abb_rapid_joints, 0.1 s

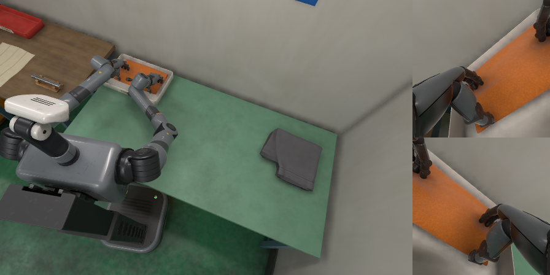R joints 46 11 -49 62 4 -67 70, 709 -32 26, 8 -1 -100, 97 -23 8, 72, tips 16 3 123, 28 91 125, 6 92 124, -17 91 121. L joints 45 23 -34 58 32 -48 16, 761 177 27, 7 -2 -100, -97 23 -8, 72, tips 17 -2 123, 28 -91 125, 6 -92 124, -17 -91 121. Torso joints 661. Base. Camera -143 -412 1162, 44 0 -90, 15 -99 8
T_ROB_R: MoveAbsJ [46.3,11.0,-49.3,61.9,3.6,-66.7,69.6], vmax, fine, tool0;
T_ROB_R: g_MoveTo 72.1;
T_ROB_R: Set_thumb [16.4,2.7,123.4];
T_ROB_R: Set_index [27.6,90.9,124.7];
T_ROB_R: Set_middle [5.6,91.8,124.3];
T_ROB_R: Set_ring [-16.5,90.8,120.8];
T_ROB_L: MoveAbsJ [45.1,23.3,-33.9,57.7,32.4,-47.5,16.0], vmax, fine, tool0;
T_ROB_L: g_MoveTo 72.3;
T_ROB_L: Set_thumb [16.6,-2.5,123.4];
T_ROB_L: Set_index [27.6,-91.1,124.7];
T_ROB_L: Set_middle [5.6,-91.5,124.4];
T_ROB_L: Set_ring [-16.5,-90.9,121.0];
Set_torso [661.4];
Set_base [0.0,0.0,0.0];

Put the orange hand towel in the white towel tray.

T_ROB_R: MoveAbsJ [46.2,10.8,-49.2,61.7,4.2,-67.0,69.3], vmax, fine, tool0;
T_ROB_R: g_MoveTo 71.1;
T_ROB_R: Set_thumb [17.4,2.6,123.4];
T_ROB_R: Set_index [27.7,90.5,124.7];
T_ROB_R: Set_middle [5.6,89.8,125.2];
T_ROB_R: Set_ring [-16.9,90.9,120.8];
T_ROB_L: MoveAbsJ [45.3,23.2,-34.0,57.2,32.9,-47.9,15.6], vmax, fine, tool0;
T_ROB_L: g_MoveTo 72.0;
T_ROB_L: Set_thumb [16.5,-2.2,123.4];
T_ROB_L: Set_index [27.9,-91.0,124.9];
T_ROB_L: Set_middle [5.6,-90.8,124.4];
T_ROB_L: Set_ring [-16.5,-90.6,120.8];
